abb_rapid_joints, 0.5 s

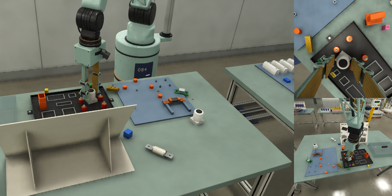R joints 41 32 113 -1 35 -82, 549 -447 860, -1 0 -100, 67 -75 -1, 60. Torso joints 5. Base. Camera 1671 -719 1617, -74 37 -56, 38 92 10
MoveAbsJ [40.6,32.1,113.3,-0.5,35.0,-82.0], vmax, fine, tool0;
g_MoveTo 59.7;
Set_torso [5.0];
Set_base [0.0,0.0,0.0];

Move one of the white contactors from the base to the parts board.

MoveAbsJ [40.6,32.0,113.5,-0.6,34.8,-81.9], vmax, fine, tool0;
g_MoveTo 17.8;
